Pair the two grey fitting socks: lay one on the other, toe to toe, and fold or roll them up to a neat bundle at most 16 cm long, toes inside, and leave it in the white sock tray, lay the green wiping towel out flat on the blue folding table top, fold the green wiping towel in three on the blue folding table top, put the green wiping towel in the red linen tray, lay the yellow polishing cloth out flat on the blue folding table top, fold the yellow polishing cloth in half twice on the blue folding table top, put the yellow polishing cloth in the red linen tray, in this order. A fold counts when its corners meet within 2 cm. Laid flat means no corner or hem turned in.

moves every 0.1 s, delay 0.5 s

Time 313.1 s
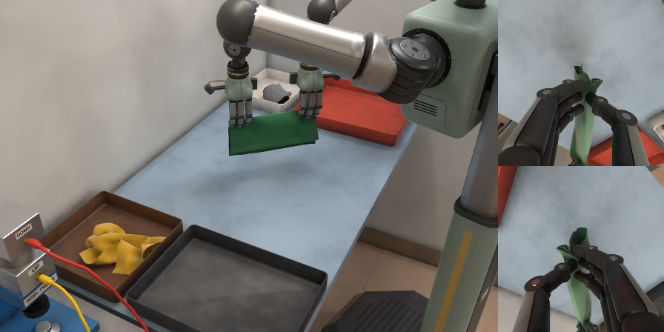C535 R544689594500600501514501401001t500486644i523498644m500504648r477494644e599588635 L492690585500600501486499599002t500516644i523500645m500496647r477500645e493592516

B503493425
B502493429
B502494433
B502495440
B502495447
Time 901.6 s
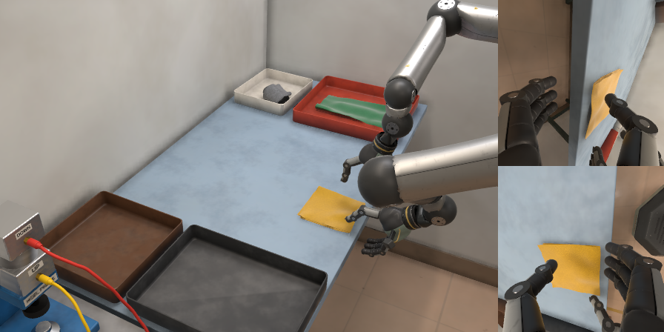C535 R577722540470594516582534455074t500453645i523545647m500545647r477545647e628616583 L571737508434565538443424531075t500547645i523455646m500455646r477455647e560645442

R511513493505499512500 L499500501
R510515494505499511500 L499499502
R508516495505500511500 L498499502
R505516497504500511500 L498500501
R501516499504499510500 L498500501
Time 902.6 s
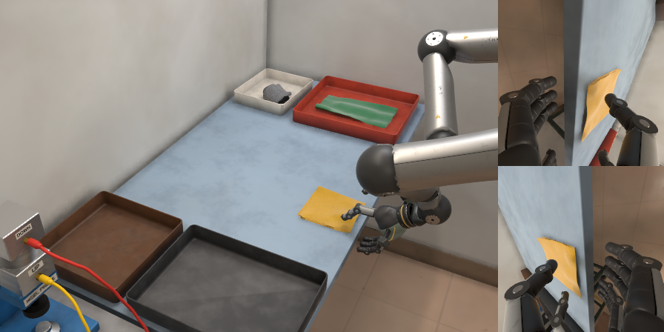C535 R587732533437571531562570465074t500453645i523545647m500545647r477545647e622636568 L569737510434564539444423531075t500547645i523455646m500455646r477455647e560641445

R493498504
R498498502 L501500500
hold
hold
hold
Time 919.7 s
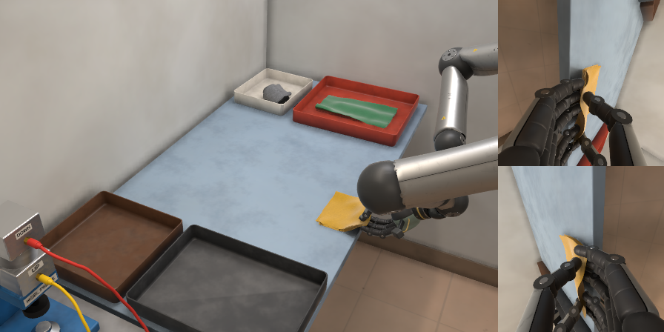C535 R587727532429561536554579471002t500492646i523499644m500512649r477503647e644650587 L575727508432561541446421530002t500512646i523496647m500492648r477497647e558644434

R497487500498500497500 L498487503498500497500e509518471
R497487501498500497500 L497487503498500497500
R496487501498499497500 L497487503498500496500
R496487502498499497500 L495486503498500496500
R495487501497500497500 L496486503499500497500
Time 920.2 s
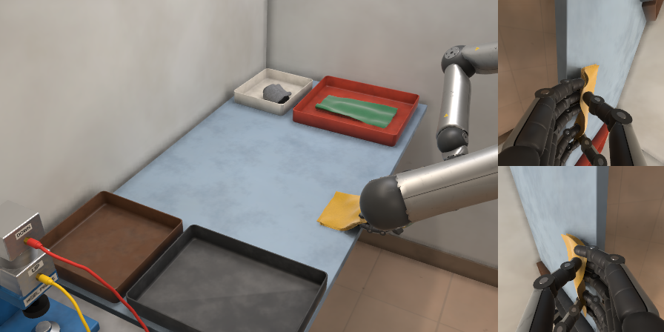C535 R586723532431564535556577469002t500492646i523499644m500512649r477503646e650652590 L574724508435565539443424531002t500512646i523496647m500492648r477497647e560649424

R495487503497500497500 L494485504499500497500
R494487503498500497500 L494486505498500497500
R493486504499500497500 L493487503498500497500
R493486503499500497500 L492486504499500497500
R492487505498500497500 L492487504498500497500
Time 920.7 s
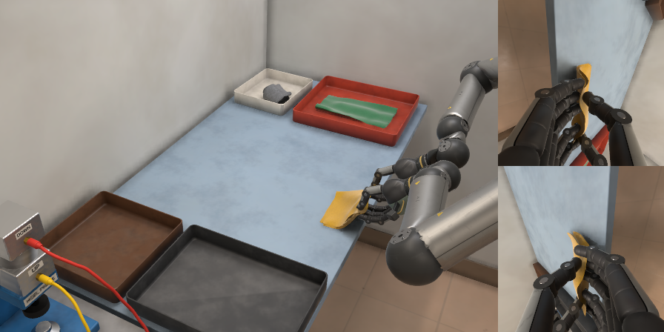C535 R584717532436570531562571466002t500493646i523499644m500512649r477503646e668667589 L572717510440571536437430534002t500511646i523496646m500492648r477497647e572667408

R492488505498500497500 L492488504498500497500
R492490506499500496500 L492489504498500497500
R492489505499501496500 L491489503498499497500
R492490504498501497500 L492491503498499497500
R491490504498500497500 L492491503498500497500e523510527
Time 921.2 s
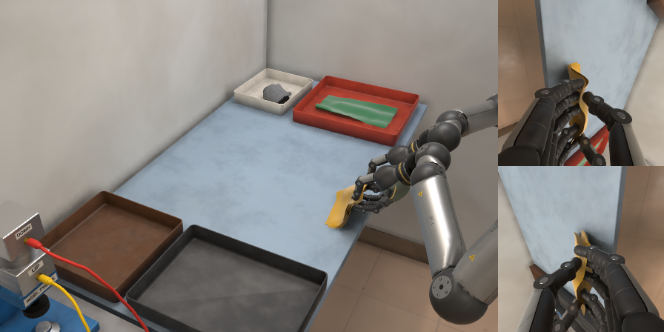C535 R580711535441576528567565463002t500493646i523499644m500512649r477503646e682685573 L568711512446577533432436537002t500511646i523496646m500491648r477497647e595686407

R492490505499500496500 L491491504498500496500
R492490505499500496500 L491491505498500496500
R492490505498500497500 L491490505498499497500
R491491505498501497500 L491490505498499497500
R491491505498501496500 L491490504498500497500
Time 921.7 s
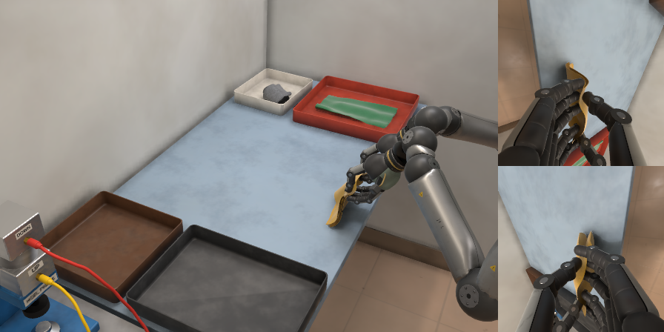C535 R575706537447582524571558461002t500493646i523499644m500512649r477503646e682695553 L563706514451582530428443540002t500511646i523496646m500491648r477497647e612695419

R491491505499500496500 L491491504498500497500
R491491505499500497500 L492492504498500496500
R491491506498500497500 L491491505498500496500
R491492506498500497500 L491492505498500497500
R490492505498500497500 L491493504498500497500
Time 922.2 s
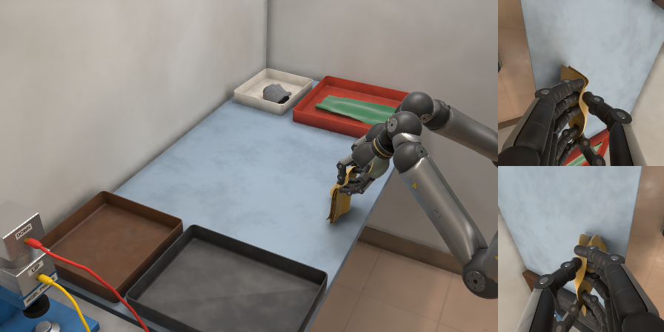C535 R570701540454586521575551458002t500493646i523499644m500512649r477503646e673696540 L558701517457587527424450541002t500511646i523496646m500491648r477497647e618696434

R490492504498500496500 L490492504498500497500
R490492504498500497500 L490492505498500496500
R490493505498500497500 L491493506499500496500e490491515
R490494505498500497500 L491494506499500497500
R490494505498500496500 L490495505498500497500
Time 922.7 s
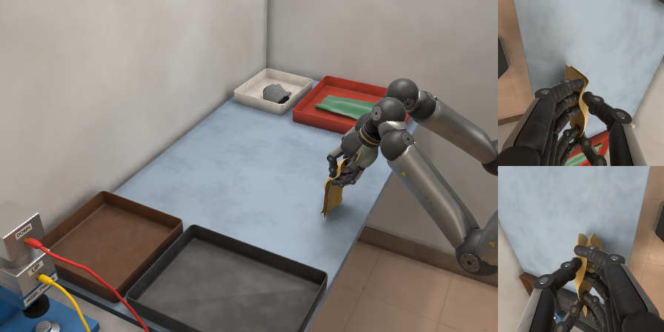C535 R565697544459590518579544457002t500493646i523499644m500512649r477503646e663694533 L553697520464590523421457544002t500511646i523496646m500492648r477497647e618694446

R490494505498500496500 L489494505498500497500e486490513
R490493506499500497500 L489494506498500497500
R490494506499500497500 L489495506499500497500
R489495506498500497500 L489495506499500496500
R489495506498500497500 L489495506499500497500
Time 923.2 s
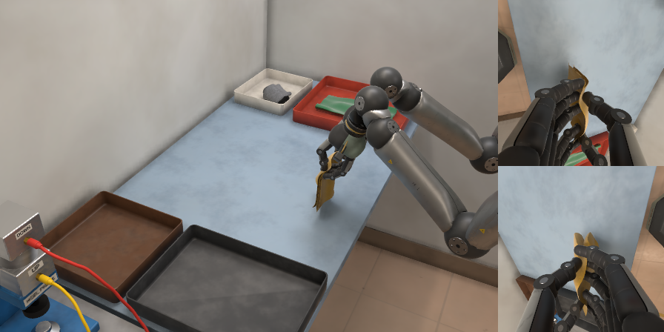C535 R559694546466593514582536455002t500493646i523499644m500512649r477503646e653689531 L547694523471593520418464545002t500511646i523496646m500491648r477497647e613689455

R490495506498500498500 L489495506498500497500
R490496506498500498500 L489496505498500497500
R490496506498500497500 L489496505499500497500
R492496505499500497500 L491496505499500498500
R494497503 L494497503499500498500
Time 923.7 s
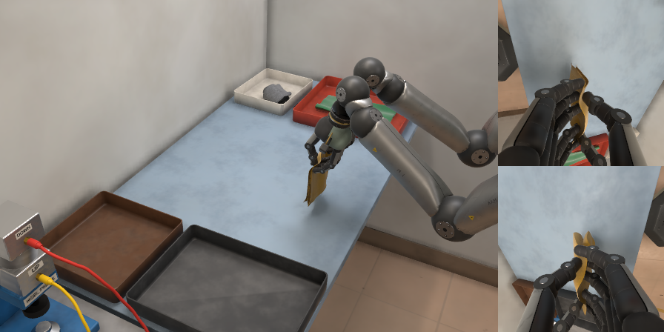C535 R553692550472595510584530454002t500493646i523499644m500512649r477503646e644683531 L541692526477596518416471546002t500511646i523496646m500491648r477497647e607684462

R497498501499500499500 L498498501
hold
hold
hold
hold
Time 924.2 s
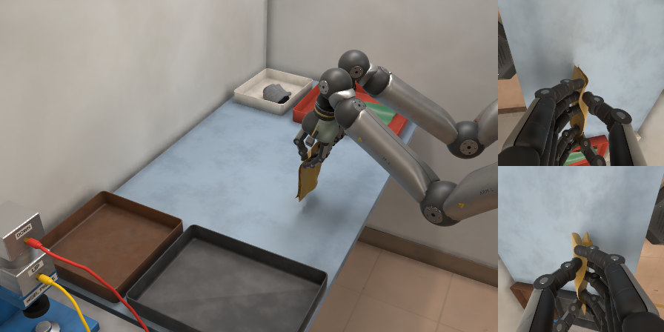C535 R547691553477597507585524454002t500493646i523499644m500512649r477503646e638678532 L535691529482597515415478547002t500511646i523496646m500491648r477497647e602678467

hold
hold
hold
hold
hold
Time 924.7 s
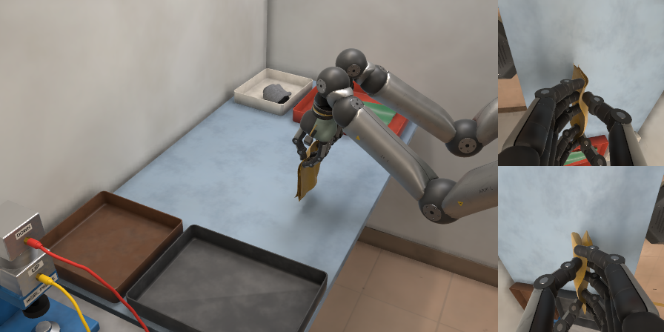C535 R547690553477597507585523453002t500493646i523499644m500512649r477503646e637678532 L535690529483597515415478547002t500511646i523496646m500491648r477497647e602678467

hold
hold
hold
hold
hold
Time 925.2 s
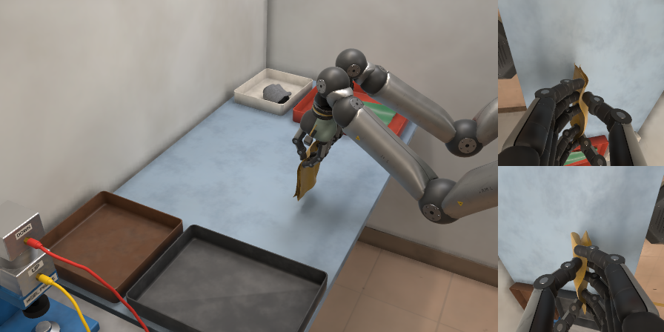C535 R547690553477597507585523453002t500493646i523499644m500512649r477503646e637678532 L535690529483597515415478547002t500511646i523496646m500491648r477497647e602678467

hold
hold
hold
hold
hold
hold
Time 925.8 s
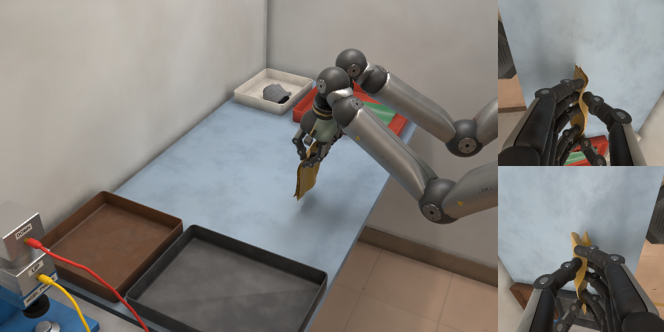C535 R547690553477597507585523453002t500493646i523499644m500512649r477503646e637678532 L535690529483597515415478547002t500511646i523496646m500491648r477497647e602678467

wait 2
R500499500501500502500 L500499500501500501500
R499499501502500504500 L499499500502500503500
R499499502503501505500 L498498500503500506500
R498499502504501507500 L497498501503500507500
R497499502504500508500 L497499501504500508500
R497499502504500508500 L497499501504500508500
R497498502504500508500 L497498501504500507500
R497499502504500507500 L497499502504500507500
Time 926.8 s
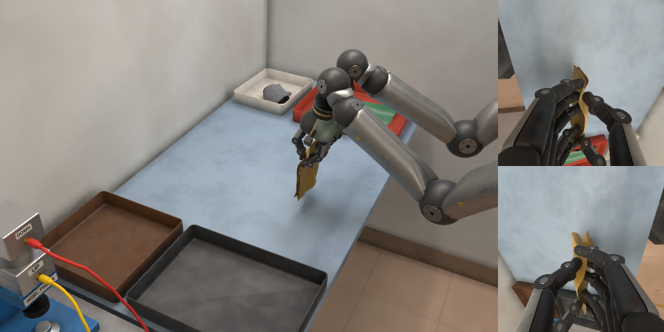C535 R546690553474596509584527454002t500493646i523499644m500512649r477503646e639679533 L535690530480596517415474546002t500511646i523496646m500491648r477497647e602679465

R496499502504500507500 L496499502504499508500
R496498502504500508500 L497499502504500508500
R497498501504500508500 L497499501504500508500
R497499502504500508500 L497499501505500508500
R497499502504500508500 L497499501505500507500
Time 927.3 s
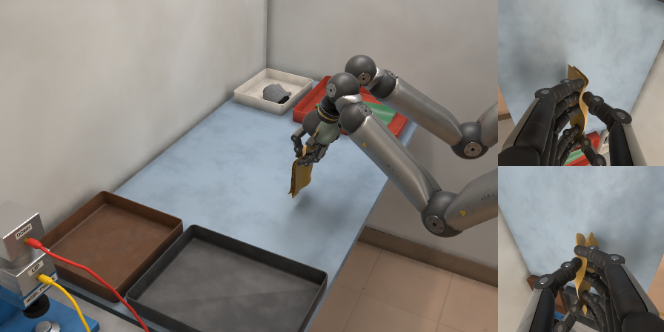C535 R544690555461590516579542456002t500493646i523499644m500512649r477503647e644683538 L532690531466591523420459544002t500511646i523496646m500491648r477497647e602683459

R498499502504500508500 L497499501504500507500
R498499502504500508500 L497499502504500508500
R497500502504500508500 L497499502504500508500
R496499502504500508500 L497499501504500508500
R497499501504499507500 L497498501504501508500
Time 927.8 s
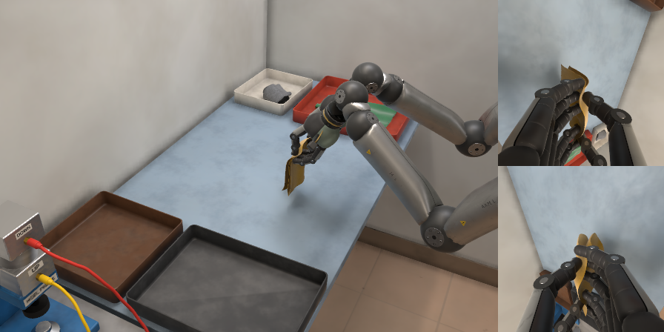C535 R541689556448582523572557460002t500493646i523499644m500512649r477503647e650685546 L530690532453583530427444540002t500511646i523496646m500491648r477497647e599686449

R497498501504499507500 L497498502504501507500
R497498501504500508500 L497500502505500507500
R497499502504500508500 L497500501505500508500
R498500502503500508500 L497500501504500507500
R499500501503499506500e504490518 L497499500503500506500e488491488
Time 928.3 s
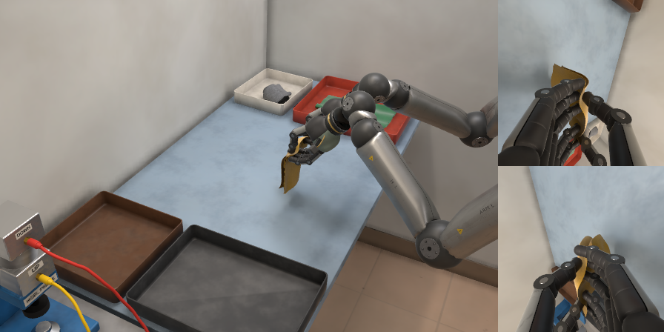C535 R539689557437572530563569465002t500493646i523499644m500512649r477503647e656684559 L527689534442573536436432535001t500511646i523496646m500491648r477497647e592684437

R499500501502499504500 L499499500502500504500
R500499500501500502500 L500499499
R501499500 L500499499501500501500
hold
hold
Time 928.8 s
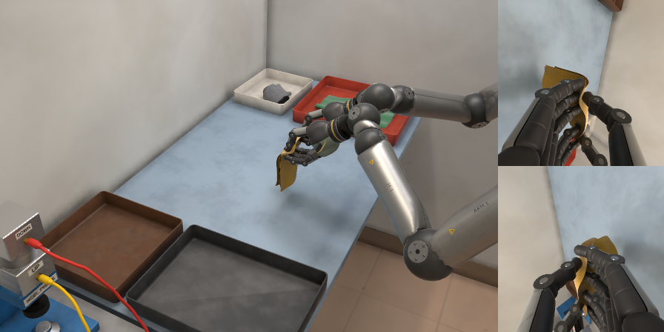C535 R537689558428560535553580471002t500493646i523499644m500512649r477503647e659677574 L525689535433562541446421529001t500511646i523497646m500491648r477498647e582679427

hold
hold
L501499500e492493498
Le484485496
Le482482496
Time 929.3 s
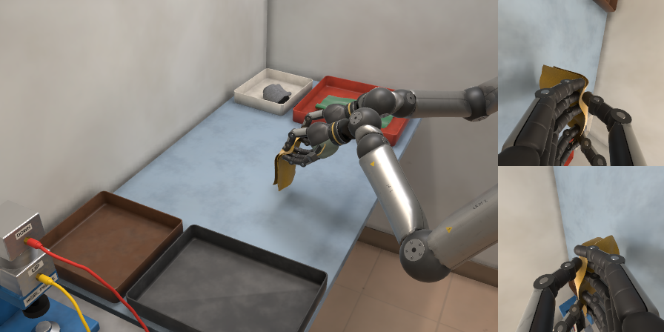C535 R536689559427558535551581472002t500493646i523499644m500512649r477503647e659676575 L524690535431559542448419528001t500511646i523497646m500491648r477498647e581678425

L501499499e482482498
Le482480499
Le483479500
Le483477502
Le483476503
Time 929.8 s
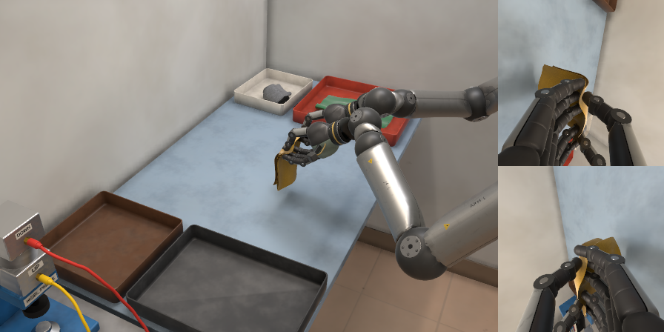C535 R536689559427558535551581472002t500493646i523499644m500512649r477503647e659676575 L524689535431559542448419528001t500511646i523497646m500491648r477498647e576672424

Le483473505
Le483471506
Le483468507
Le485467508
Le486465509
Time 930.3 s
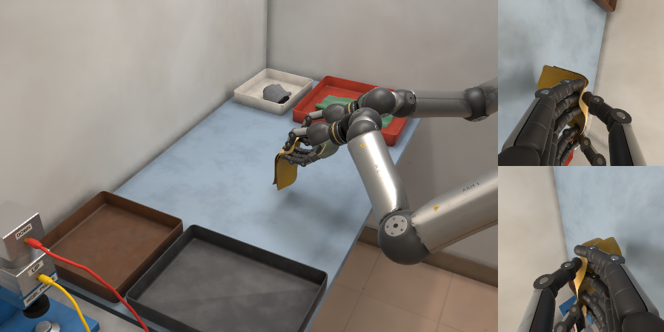C535 R536689559427558535551581472002t500493646i523499644m500512649r477503647e659676575 L524689535431558542449419528001t500510646i523497646m500491648r477498647e566660423

Le487463511
Le489461513
Le491460514
Le494459516
Le496459518
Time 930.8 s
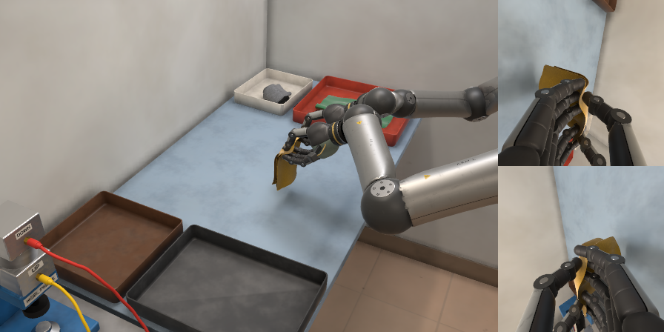C535 R536689559427558535551581472002t500493646i523499644m500512649r477503647e659675575 L524689535431558542449419528001t500510646i523497646m500491648r477498647e557642427

Le499463519
hold
hold
hold
hold
